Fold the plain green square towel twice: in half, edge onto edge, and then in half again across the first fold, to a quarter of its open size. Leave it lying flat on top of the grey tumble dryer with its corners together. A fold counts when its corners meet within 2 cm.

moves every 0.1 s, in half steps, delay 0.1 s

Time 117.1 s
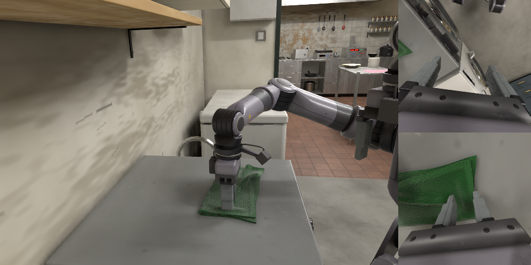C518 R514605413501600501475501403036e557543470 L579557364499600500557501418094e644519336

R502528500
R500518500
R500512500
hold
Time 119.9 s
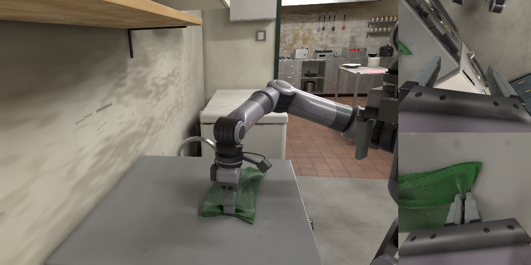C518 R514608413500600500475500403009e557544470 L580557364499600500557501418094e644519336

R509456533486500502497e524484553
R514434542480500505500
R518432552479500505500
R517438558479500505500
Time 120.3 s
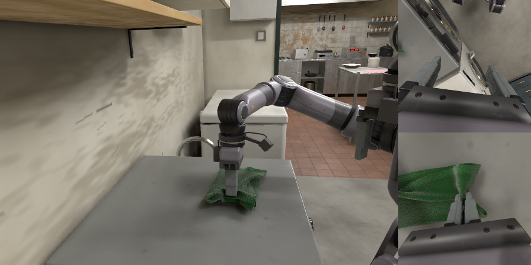C518 R516597420497599488475488404009e562542481 L580557364499600500557501418094e644519336

R517446564480500505500
R522456570480500505500
R523474575479500505500
R524490579479498505500
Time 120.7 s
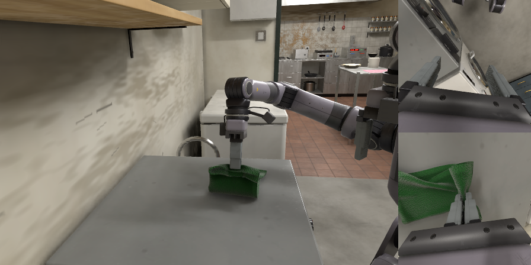C518 R521586435493596473476472407009e571549499 L580557364499600500557501418094e644519336

R523510577479498505500
R523526575478500503500
R521542572480500503500e551612531
R518552566484500504500e552596521
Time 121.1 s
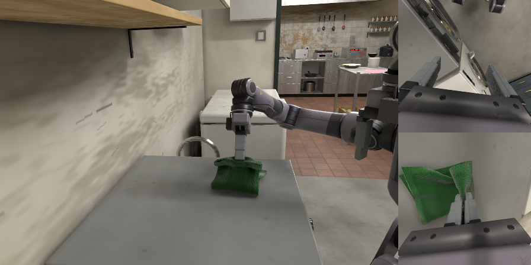C518 R526589452489589457477455413009e581573512 L579557364499600500557501418094e644519336

R514558553490500503500
R511558537496500501500
R507544521
R504530514
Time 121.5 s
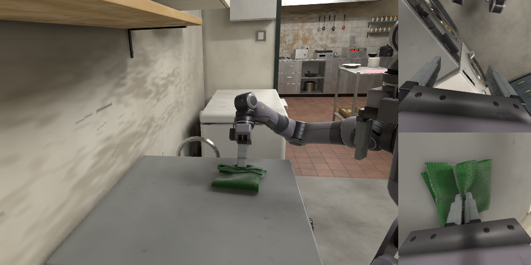C518 R529601462488586451478449416009e591590515 L579557364499600500557501418094e644519336

hold
R500506502
hold
hold
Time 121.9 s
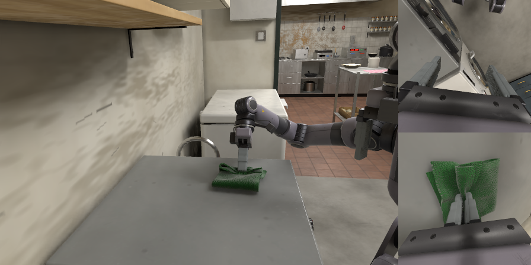C518 R529604463488586451478450416009e593593515 L580557364499600500557501418094e644519336

R500500500
hold
hold
hold
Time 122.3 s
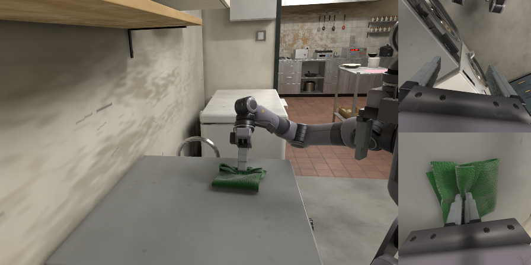C518 R529604463488586451478450416009e593593515 L580557364499600500557501418094e644519336

hold
hold
R500500500500500500537
hold
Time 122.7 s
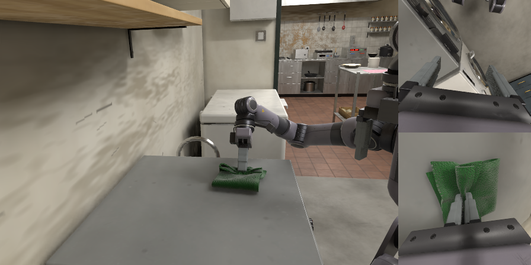C518 R529604463488586451478450416009e592593515 L580557364499600500557501418094e644519336

hold
hold
hold
hold
